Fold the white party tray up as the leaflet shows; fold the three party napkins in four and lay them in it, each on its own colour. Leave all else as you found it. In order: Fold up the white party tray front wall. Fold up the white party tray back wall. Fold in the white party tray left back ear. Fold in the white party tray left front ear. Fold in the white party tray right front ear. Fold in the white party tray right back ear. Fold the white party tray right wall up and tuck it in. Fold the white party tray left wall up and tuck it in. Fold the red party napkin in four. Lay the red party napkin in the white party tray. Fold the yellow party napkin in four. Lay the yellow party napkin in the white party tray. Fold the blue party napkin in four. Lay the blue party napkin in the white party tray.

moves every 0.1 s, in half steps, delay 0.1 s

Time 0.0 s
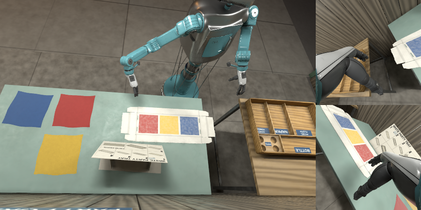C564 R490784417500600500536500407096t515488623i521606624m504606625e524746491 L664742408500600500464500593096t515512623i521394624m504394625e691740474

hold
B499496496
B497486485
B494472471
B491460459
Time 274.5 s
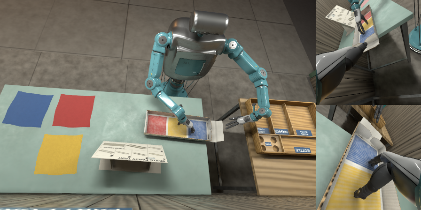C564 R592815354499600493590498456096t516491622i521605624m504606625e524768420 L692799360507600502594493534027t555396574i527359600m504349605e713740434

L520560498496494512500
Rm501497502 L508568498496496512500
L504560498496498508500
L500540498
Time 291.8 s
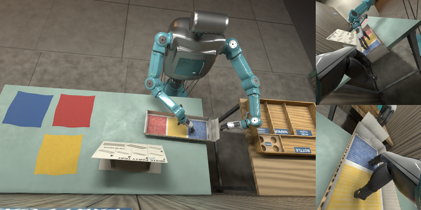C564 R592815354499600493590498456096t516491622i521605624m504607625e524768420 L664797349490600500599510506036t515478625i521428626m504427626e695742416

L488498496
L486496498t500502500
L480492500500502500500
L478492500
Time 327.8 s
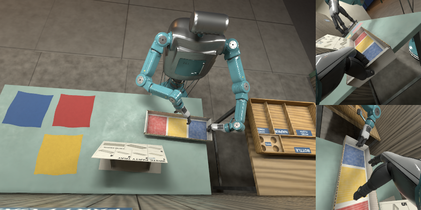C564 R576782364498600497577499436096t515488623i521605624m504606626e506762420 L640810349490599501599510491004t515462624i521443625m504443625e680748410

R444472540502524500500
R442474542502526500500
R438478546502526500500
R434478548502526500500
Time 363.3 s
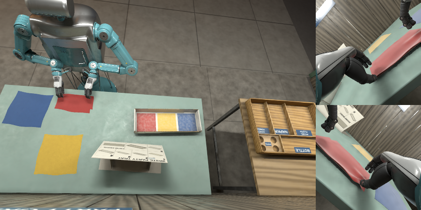C564 R356807410505589454509454412035t515522624i521572625m504572625e283780480 L406806410495589455509545589036t515479625i521428625m504428625e484773457

R498448500e532466560 L500448500e488476572
R500454500e530464550 L500454500e488474560
R500460500e530464544 L500458500e486472554
R500460500e534464546 L500460500e480474558
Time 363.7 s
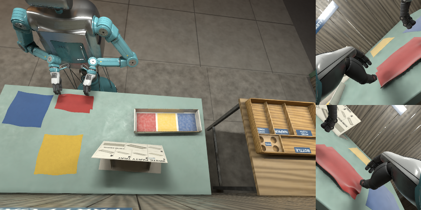C564 R356796410504589454509454412035t515522624i521572625m504572625e289773493 L406795410495589455509546589036t515479625i521428625m504428625e482768473

R500462500e540464550 L500462500e474476566
R500472500e544462552 L500472500500500500500e468474570
Re542474546 Le468486564
hold
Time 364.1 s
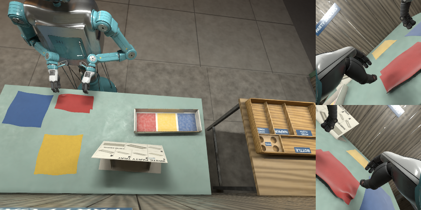C564 R356789410505589454509454412035t515522624i521572625m504572625e297766503 L406787410495589455509545589036t515479625i521428625m504428625e477762486

hold
hold
hold
hold
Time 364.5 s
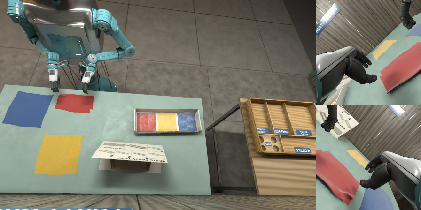C564 R356789409504589454509454412035t515522624i521572625m504572625e300764506 L406787410495589455510545589036t515479625i521428625m504428625e475762490

L498504486504500500500t500494500i500505500m500505500
R500500500502500500500 L494508468510500500500
L490514450516500498500i500505500m500505500
L486522442520498498500t500496499i500503499m500502499
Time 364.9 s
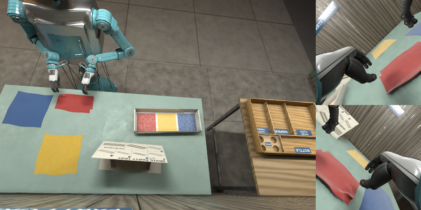C564 R356788410504589454509454412035t515522624i521572625m504572625e300764506 L406788407495590458509543590028t515475625i521432626m504431625e473763487

L488528438522498498500t501488497i500508498m500504499
L490532440524498498500t500497500i500502500m500501500
L494534444522498498500t501493498i500505499m500503499
L494534450522498498500t499505501i500497501m500500501
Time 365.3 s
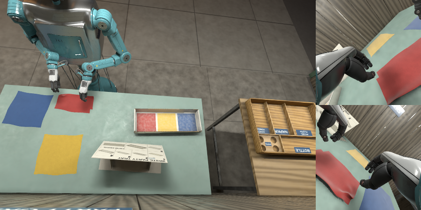C564 R356788410504589455509454412035t515522624i521572625m504572625e300764505 L403794395497596472509528596015t516466623i521438624m504435625e466766474

L494538456522500498500
L494542460522500498500m500499501
L498546468518498498500t500503501
L500548474516496500500
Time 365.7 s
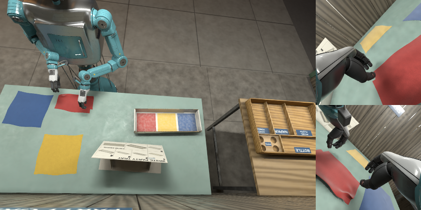C564 R356788410504589455509454412035t515522624i521572625m504572625e300764505 L402803386499599488509512599020t515470624i521435625m504435626e460766464

L500542482512496500500
L500534488508498500500
L500518494
L500506498
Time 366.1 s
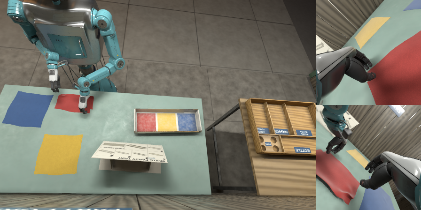C564 R356788410504589455509454412035t515522624i521572625m504572625e300764505 L402812382500600498506502600022t515472624i521435625m504435626e456765460

hold
hold
L500502500
L500504500
L498506500
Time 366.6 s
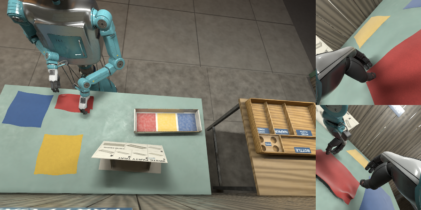C564 R356788410505589455509454412035t515522624i521572625m504572625e300764505 L402813382500600498506502600022t515472624i521435625m504435626e456765459

L498508500
L500510500
L502510500
L500508500
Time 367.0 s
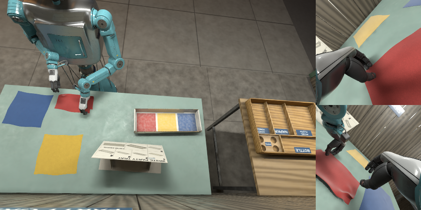C564 R356788410505589455509454412035t515522624i521572625m504572625e300764505 L402814382500600498506502600022t515472624i521435625m504435626e455766460

L500506500
L502506500
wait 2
Lt501499500m500501500
Lt500494500i500504500m500506500
hold
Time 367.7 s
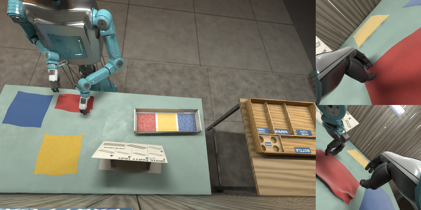C564 R356788410505589455509454412035t515522624i521572625m504572625e300764505 L401815382500600498506502600021t515472624i521435625m504435626e455766460

Li500505500m500506500
Lt501495500i500505500m500506500
Lt501496500i500505500m500506500
Lt501495500i500505500m500506500
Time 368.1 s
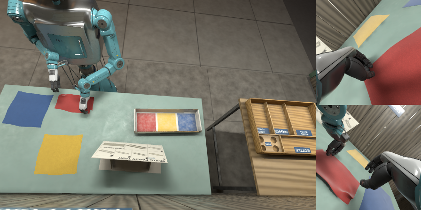C564 R356788410505589455509454412035t515522624i521572625m504572625e300764505 L402815382500600498506502600008t515465624i521441625m504443626e455766460

Lt500495500i500505500m500506499
Lt500495500i500505500m500506499
Lt500494500i500506500m500506500
Lt500493500i500506500m500505500
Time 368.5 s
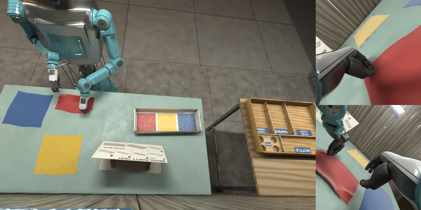C564 R356788410505589455509454412035t515522624i521572625m504572625e300764505 L402815382500600498506502600000t515461625i521447626m504450625e455766460

Lt501494500i500506499
Lt501493499i500503499
Lt501493497i499505498m500503498
L502508500t502487496i499509497m501504498
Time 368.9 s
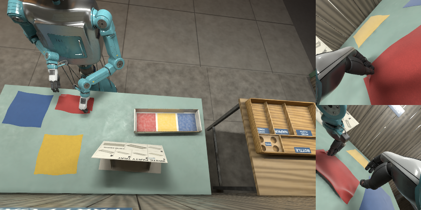C564 R356788410505589455509454412035t515522624i521572625m504572625e300764505 L401814382500600498506502600000t514459626i522449626m504453626e455766460

hold
hold
hold
L500494500502498500500
L500482500504496500500e502496488
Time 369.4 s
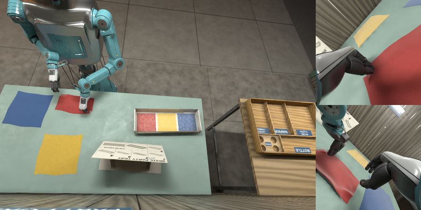C564 R356788410505589455509454412035t515522624i521572625m504572625e300764505 L402815382500600498506502600000t514457625i522450626m505454625e455766460

L500482498
hold
L500498500
hold
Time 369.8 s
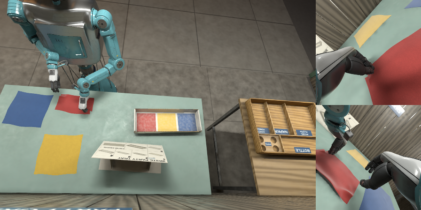C564 R356788410505589455509454412035t515522624i521572625m504572625e300765505 L402812382500600499505501600000t514457625i522450626m505454625e456765458

Lt501500499i499500500m499495500
hold
L498500498t501501499i499499500m499494500
L496500496t501506500i500493501m500491501
L496500496t501510500i500494499m500488501
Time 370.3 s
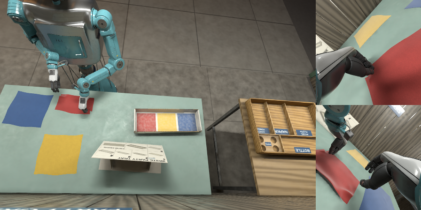C564 R356788410505589455509454412035t515522624i521572625m504572625e300764505 L401812382500600499505501600000t514459625i522449626m504450625e455765458

Lt501510500i501486500m500488500
L500506498i500489499
L500514500
L498518500
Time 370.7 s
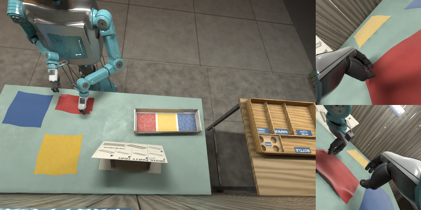C564 R356788410505589455509454412035t515522624i521572625m504572625e300764505 L401812381500600499505501600016t515469625i522439626m504437625e455765458

L498516500
L500510500
hold
hold
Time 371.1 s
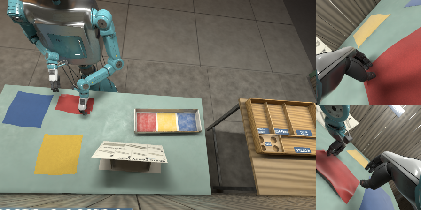C564 R356788410505589455509454412035t515522624i521572625m504572625e300764505 L401815381500600499505501600020t515470625i521436626m504435625e454765458

L500508504t500495500i500504500m500503500
L500508506t500494500i500506500m500505500
L502508506t501494500
L504508504t501494500i500506500m500505500
L504508504t501494500i500506500m500505500
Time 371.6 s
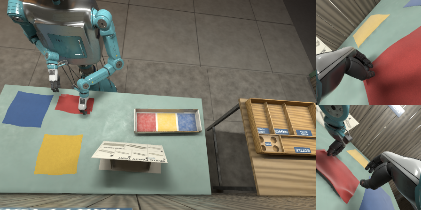C564 R356788410505589455509454412035t515522624i521572625m504572625e300764505 L400815382500600499505501600010t514465625i521441626m504440625e454765458

L502508506t501494500i500506500m500505500
L502508506t500494500i500507500m500506500
L502508506t500493500i500507499m500506500
L502508506t501494499i500507498m500506499
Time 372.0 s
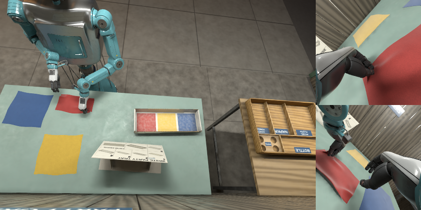C564 R356788410505589455509454412035t515522624i521572625m504572625e300764505 L401814383500600499505501600000t514460625i522448626m504446626e454766459

L502508506t501494499m500506499
L502508508t501495498i499503499m501502499
Lt502492497i498505498m501501499
L502508506t502491497i498507498m501502499
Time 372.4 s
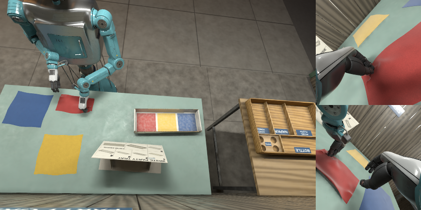C564 R356788410505589455509454412035t515522624i521572625m504572625e300764505 L400815384500600499505501600000t514456625i522450626m504450625e455766460

Lm500502499
hold
hold
L504502502
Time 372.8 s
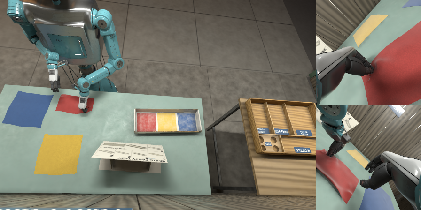C564 R356788410505589455509454412035t515522624i521572625m504572625e300764505 L400815384500600499505501600000t513455624i521451625m504451625e455766460

L504496502
L502490502
L502482502
L502480504
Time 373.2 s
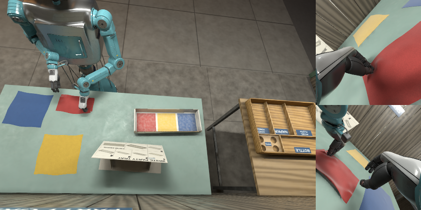C564 R356788410505589455509454412035t515522624i521572625m504572625e300765505 L401813384500600499505501600000t513456625i521451625m504451625e455766460

L502480504
L502480504
L502480502
L502484502t502499499i500499500m500499500
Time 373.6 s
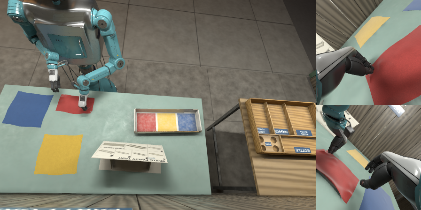C564 R356788410505589455509454412035t515522624i521572625m504572625e300764505 L401809385500600499505501600000t513456625i521451625m504451625e456766460

L502488502
hold
Lt502495499i500501500m500501500
Lm500501500
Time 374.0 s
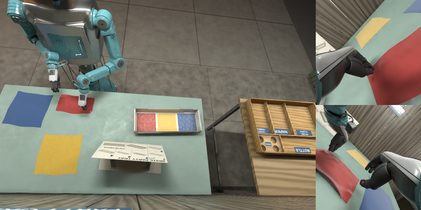C564 R356788410505589455509454412035t515522624i521572625m504572625e300764505 L402807385500600499505501600000t513458624i521452625m504450625e457765460

Lt502494498i500501499
Lt502497499i500501499
Lt502497499i500502499
Lt502494498i499504498
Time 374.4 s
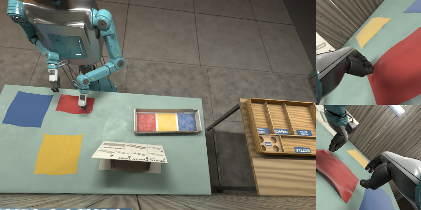C564 R356788410505589455509454412035t515522624i521572625m504572625e300764505 L402807385500600499505501600000t513456624i521450625m504450625e457765460

Lm500501499
hold
Lt502494498
Lt503493498i500505499
hold
Lt503494498
Lt502497499i500503499m500501500
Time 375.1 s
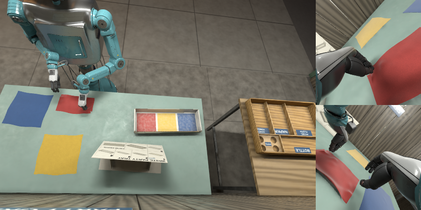C564 R356788410505589455509454412035t515522624i521572625m504572625e300764505 L402807385500600499505501600000t513455624i521450626m504450625e457765460

hold
R498500500 L500498500500502500500t502498499m501500500
R494498498500498500500 L498496500500508500500t502505501i500494501m500493501
R488494494502494500500 L498494502500516500500t502517501i501480502m500486501
R480492490504492502500 L498492504498524502500t502524500i501474501m500476500
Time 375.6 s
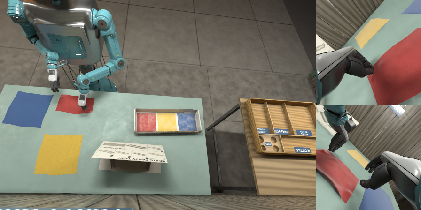C564 R355788409505589455510454412035t515522624i521572625m504572625e299764505 L401806386500600499509501600000t514459624i521449626m504447625e457765460

R472492486506490502500 L498488506498532502500i500480500m500482500
R470492486508490502500 L498486506498534502500i499489498m500488500
R472490486508488502500 L496486504498534504500t500505500
R472490486506488502500 L496486506498536504500
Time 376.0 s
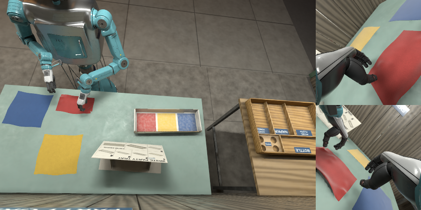C564 R350786407507591459517459410035t515522624i521572625m504572625e291763500 L401804387498600498530502595039t515480624i521426626m504426626e464763459

R472492486506488502500 L498486506498536502500
R472492484506490502500 L498488508498534502500e538474480
R472492484508490502500 L498488506498534504500
R472492484508488502500 L498488506498536504500
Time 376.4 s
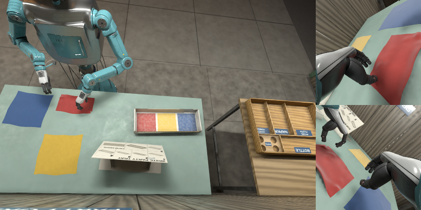C564 R344785404509593464525463411035t515522624i521572625m504572625e281759493 L400801388496600497553505584042t515482625i521425625m504425626e471759455

R472492484506488504500 L496486506498536504500
R474492484506490502500 L496486506498534502500
R474492486506490502500 L498486506498534502500
R472492486508488502500 L498488506500534502500
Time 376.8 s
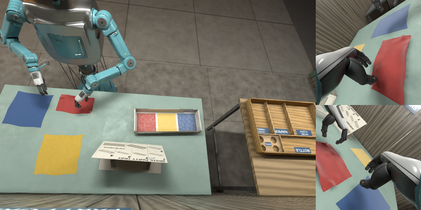C564 R339783401510595470533468411035t515522624i521572625m504572625e271753486 L399798389493600496573507568042t515482625i521425625m504425626e477753451

R472492486508488502500 L498488506500534504500
R472492486506488502500 L496488504498536504500
R472492486506490502500 L496486504498536504500
R472490486506490502500 L496486504498534502500
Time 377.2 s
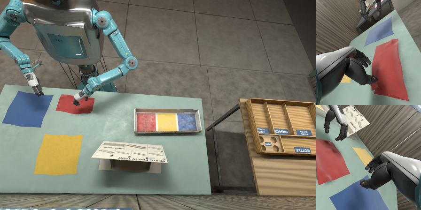C564 R333782398510596475541473413035t515522624i521572625m504572625e263745480 L398796390490599497588510547042t515482625i521425625m504425626e481748446

R474492484508488502500 L498486506498534502500
R474492486508488502500 L498486506498536502500
R472490486506488502500 L496488506498536502500
R472490486506488502500 L494488506498536502500
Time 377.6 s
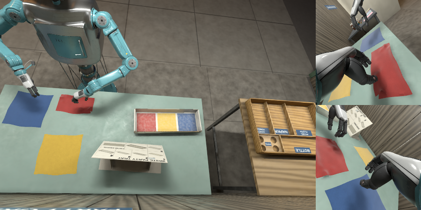C564 R327780396511598481549478415035t515522624i521572625m504572625e257736475 L398793391488599498597512523042t515482625i521425625m504425626e482744442

R472492486506490502500 L496488506498534502500
R478494488506492502500 L498490504500526502500
R484496492504494502500 L498492502500518502500
R492498496 L498496502500510502500
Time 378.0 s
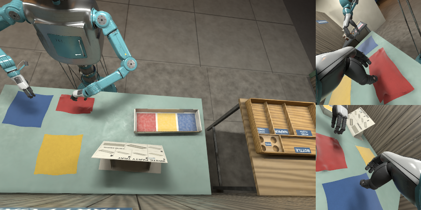C564 R322778393510598486555482418035t515522624i521572625m504572625e253729471 L397790393487599500599513502042t515482625i521425625m504425626e480742438

hold
hold
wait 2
L488508502500500498500t500501500i500499500m500498500
L474518502500502496500
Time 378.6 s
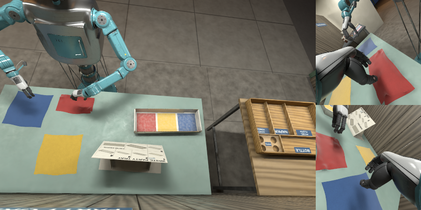C564 R321778393510599486555483419035t515522624i521572625m504572625e252727471 L397790393486599500599514499042t515482625i521425625m504425626e479742438

L460532502500504494500i500499500
L452542504500504492500t500501500
L452548504498504492500
L456550506498504492500
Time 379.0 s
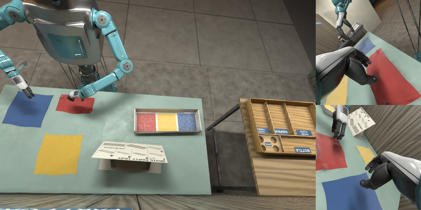C564 R321778393510599486555483419035t515522624i521572625m504572625e253728471 L389796394490599501599510497044t515483625i521424626m504423626e472745435

L462556504498506490500
L468556502500504490500
L478548500500504492500
L486536500
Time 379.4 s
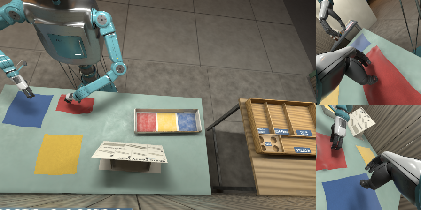C564 R321778393510599486555483419035t515522624i521572625m504572625e253728471 L381808394496600501600504493045t515483625i521424626m504423626e462748433

L492520500498502498500
hold
hold
hold
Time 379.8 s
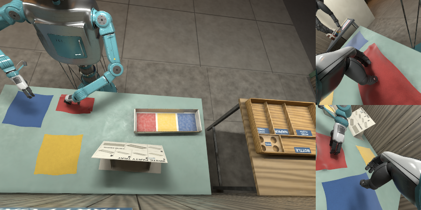C564 R321778393510599486555483419035t515522624i521572625m504572625e253728471 L379813394499600500600501491045t515483625i521424626m504423626e458749433

L502502500
L502504502
L500508502
L498510500
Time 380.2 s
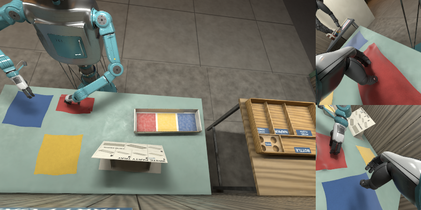C564 R321778393510599486555483419035t515522624i521572625m504572625e253727471 L380813394499600500600501491045t515483625i521424626m504423626e458749433

L498510500
L500510500
L500508500
L500508502
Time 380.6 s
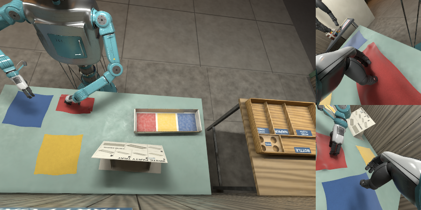C564 R321778393510599486555483419035t515522624i521572625m504572625e252727471 L379815394499600500600501491045t515483624i521424626m504423626e457750433

hold
hold
Lt500495500i500505500m500505500
L502508500
Li500505500m500505500
